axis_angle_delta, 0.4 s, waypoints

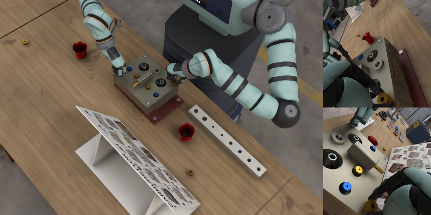R 459 -98 925, 0 0 -100, 25 97 0, 6, tips 7 26 104, 17 50 106, 5 38 58. L 354 67 925, 0 0 -100, -29 96 0, 8, tips 13 -23 104, 13 -49 106, 5 -38 52. Base. Camera 1057 512 2143, -42 -29 -86, -65 76 6

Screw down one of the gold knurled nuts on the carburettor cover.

right position: 0.0 0.0 0.0; gripper: 0.6; thumb: 0.7 -0.2 0.0; index: -0.4 0.3 0.0; middle: 0.0 0.0 -0.1
left position: 0.0 0.0 0.0; gripper: 0.0; thumb: 0.1 -1.1 -0.3; index: 0.2 0.9 -0.3; middle: 0.0 0.0 0.0
base: 0.0 0.0 0.0
